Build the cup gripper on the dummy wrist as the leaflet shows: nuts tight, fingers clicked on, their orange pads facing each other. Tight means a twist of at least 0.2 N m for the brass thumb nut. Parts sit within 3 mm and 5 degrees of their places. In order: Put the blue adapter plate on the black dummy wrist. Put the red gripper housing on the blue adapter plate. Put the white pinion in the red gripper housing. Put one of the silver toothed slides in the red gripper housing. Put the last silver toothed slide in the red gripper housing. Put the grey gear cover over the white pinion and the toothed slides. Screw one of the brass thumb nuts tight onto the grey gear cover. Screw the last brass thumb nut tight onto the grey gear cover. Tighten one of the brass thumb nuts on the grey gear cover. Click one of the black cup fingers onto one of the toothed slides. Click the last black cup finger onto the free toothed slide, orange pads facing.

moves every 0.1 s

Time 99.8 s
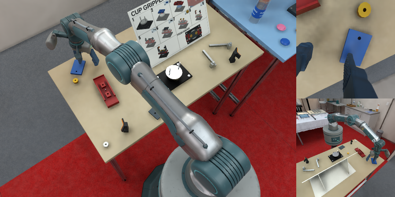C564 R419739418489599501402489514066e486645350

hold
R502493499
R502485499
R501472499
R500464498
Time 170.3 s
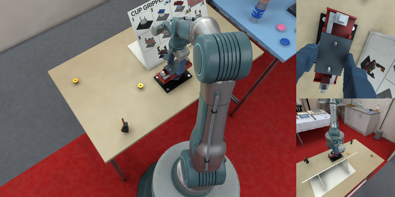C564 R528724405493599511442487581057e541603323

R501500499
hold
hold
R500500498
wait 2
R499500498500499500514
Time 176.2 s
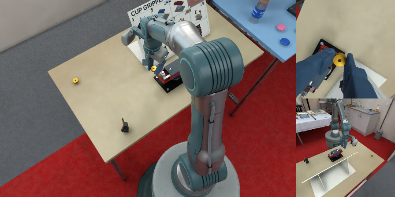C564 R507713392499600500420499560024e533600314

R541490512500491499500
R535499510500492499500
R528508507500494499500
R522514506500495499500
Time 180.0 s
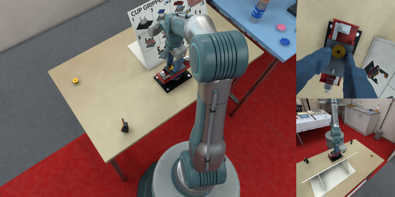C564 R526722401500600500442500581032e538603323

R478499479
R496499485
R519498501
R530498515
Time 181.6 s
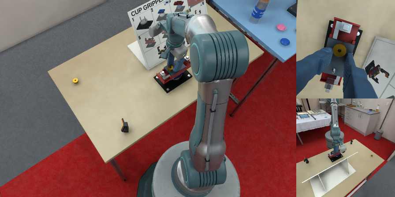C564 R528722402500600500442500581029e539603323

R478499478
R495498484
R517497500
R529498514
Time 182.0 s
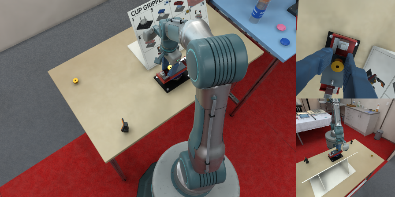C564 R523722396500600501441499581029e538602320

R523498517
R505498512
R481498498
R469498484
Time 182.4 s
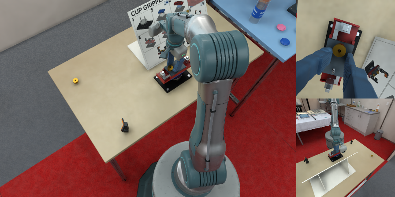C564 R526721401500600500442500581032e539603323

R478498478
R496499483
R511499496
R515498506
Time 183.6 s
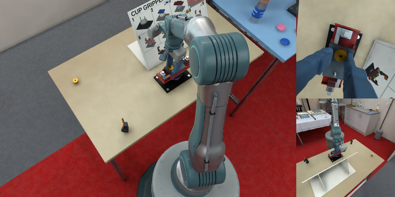C564 R527721399500600501442499581029e539602321

R485500499
R476500487
R483499481
R499499485
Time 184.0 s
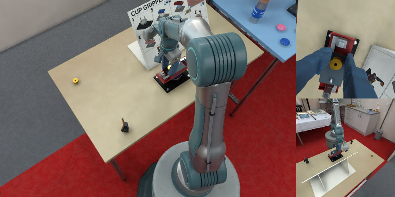C564 R521722396500600500442500581029e537602320

R516499499
R524500511
R519500515
R503500512
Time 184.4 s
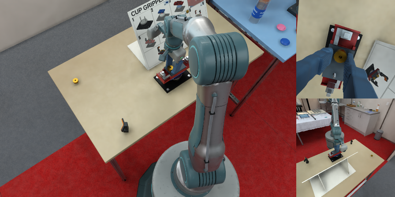C564 R527722399500600500442500581029e539602322

R484499500
R475498487
R482498482
R499498485
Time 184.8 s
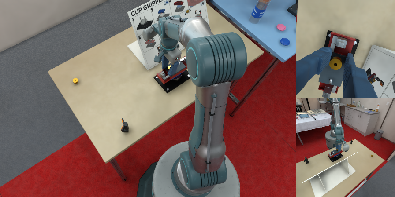C564 R521722396500600500442500581029e537602320

R517498499
R526498511
R520499515
R503500511
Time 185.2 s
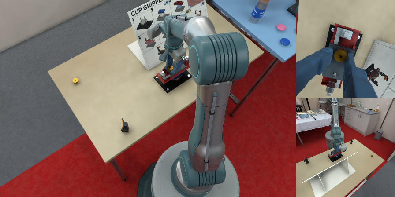C564 R527722399500600500442500581029e539602322

R484500499
R475500486
R482498482
R498498486
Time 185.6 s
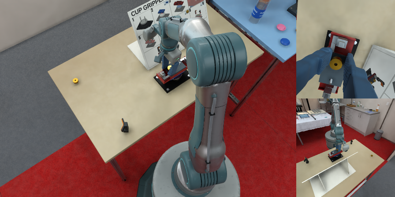C564 R522722397500600500442500581030e537602320

R515498499
R524499511
R517499515
R502499512
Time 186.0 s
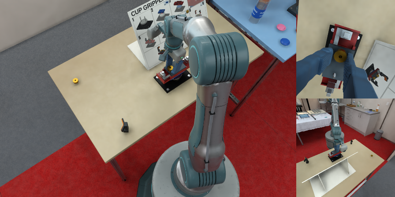C564 R527722399500600500442500581029e539602322

R483499501
R474500488500500500506
R482501483
R498505483
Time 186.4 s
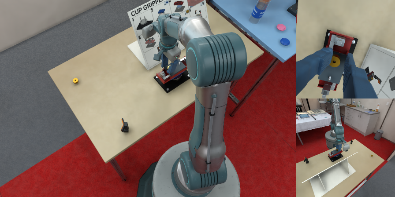C564 R520720397501600500441500581032e537602321

R508506489
R509499497
R508498499
R509498500
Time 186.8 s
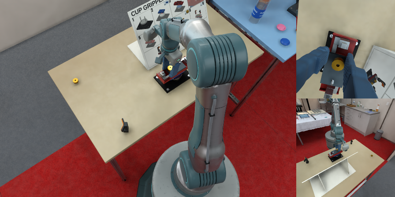C564 R522722396500600500441499581036e538602319

R509498500
R509498500
R509498500
R509498500
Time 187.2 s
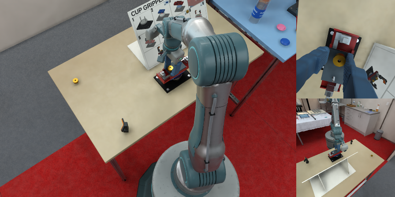C564 R524722397499600501442499581036e539602320

R510498500
R510499500
R510499500
R510499501
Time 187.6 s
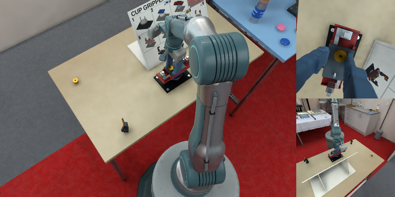C564 R526722399499600501442499581036e539602321

R505499502
R498499501
R485499493
R476499484
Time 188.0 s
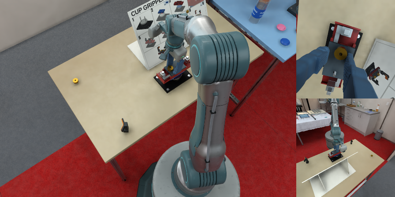C564 R527722400499600500442500581036e539603322

R482498482
R496497487
R505498495
R509499497
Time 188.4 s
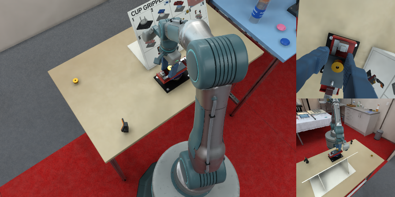C564 R521721395500600501441499581036e537601318

R510499499
R511499500
R511499500
R512499501
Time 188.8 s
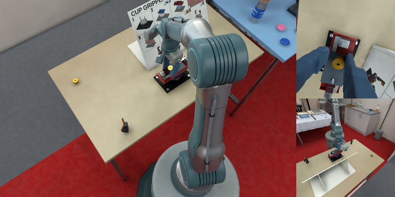C564 R523721396499600501441499581036e538601319

R513499501
R512499500
R512500500
R511500500
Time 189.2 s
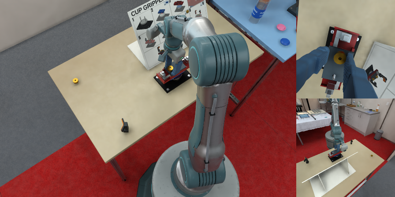C564 R525721398499600501441499581036e539602320

R511500500
R511500501
R508500502
R503500502499500499495
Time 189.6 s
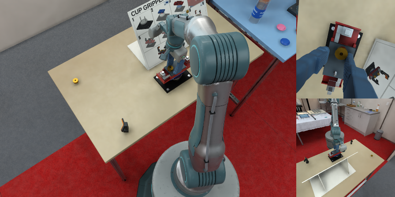C564 R527721400499600500442499581036e540602322

R496501498
R490502493
R491501493500499499506
hold
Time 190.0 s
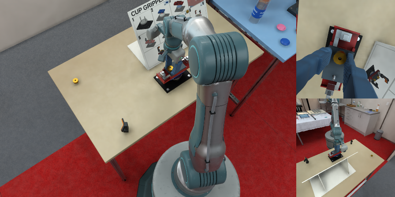C564 R525722398500600500442500581031e538602322

hold
hold
hold
hold
R501499498500501500469
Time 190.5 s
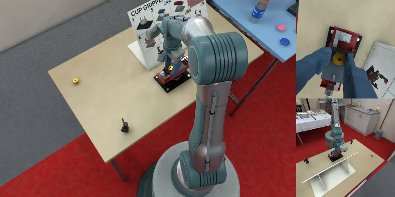C564 R525722398500600500441500581031e538602322

R501499496
R502499495
R503499495500501500500
R503499494500507500500
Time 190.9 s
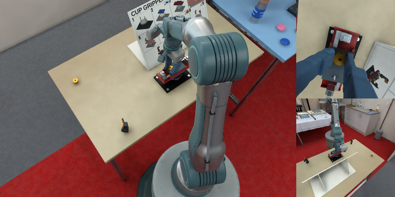C564 R525722398500600500442500582025e538602321

R503499494499513500500
R503499495499517500500
R503500495499517499500
R503500495499511499500
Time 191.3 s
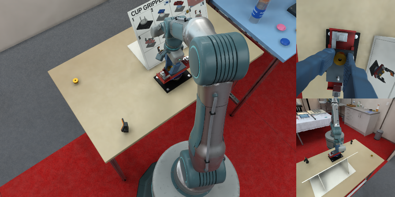C564 R525722398500600501459499591024e539602320

hold
hold
R502500495499508500500
R503500495499515500500
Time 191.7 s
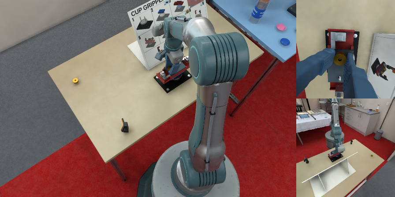C564 R526722398500600501463499593024e539602321

R503500495499518500500
R502500495498517499500
R502500494498512499500
hold
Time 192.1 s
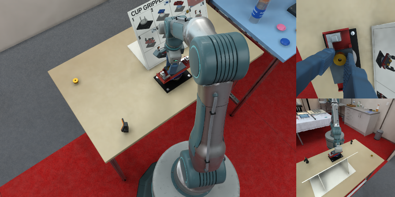C564 R526722398500600501485499599025e539602321

R501500494499502500500
hold
hold
R501500497499501500515
R500499499499501500509
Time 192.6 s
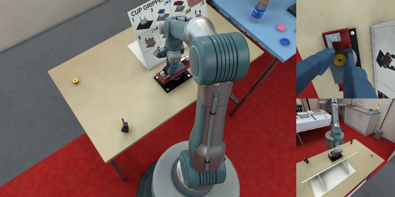C564 R526722398500600501486499599025e539602321

R500499500
hold
hold
hold
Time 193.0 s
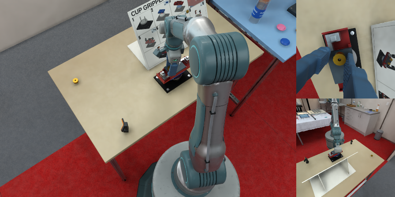C564 R526722398500600500487500599034e539602322

hold
R500499500
R500497500
R500493500
R499487499
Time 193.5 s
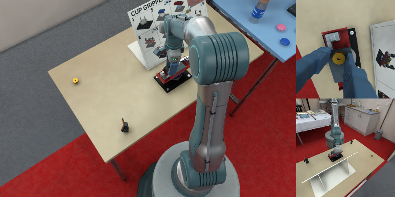C564 R526721399500600500487500599034e539602322

R499480498
R496475497
R487480496500499500500
R475489494500497500500
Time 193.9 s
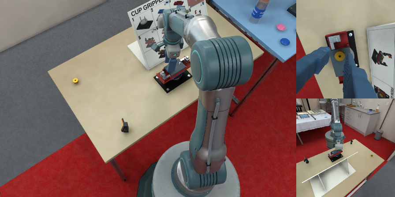C564 R524713398500600500487500599034e539601317

R458497490500496500500
R446499487500496500500
R437500486500495500500
R435499488500494500500
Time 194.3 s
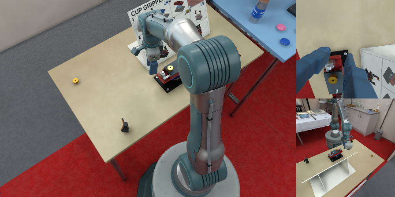C564 R501713394501600500480500598034e532601316

R434499490500492501500
R435499492500491501500
R435499493500490501500
R435498495500489501500
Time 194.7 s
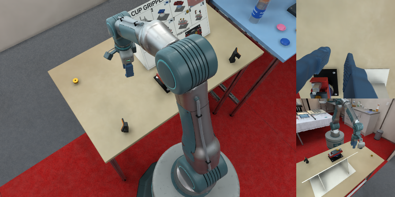C564 R475713391501600500468500595034e522604319

R436497497500489501500
R438498498500489501500
R438503501500490501500
R438510503500491501500
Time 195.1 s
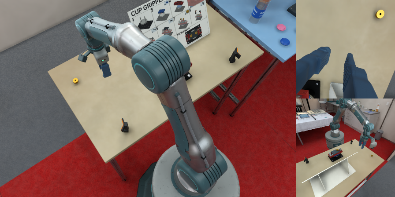C564 R450713391501600500455500589034e509610324

R437523507500492501500
R437533509500493501500
R440540509500494501500
R445540508500495502500
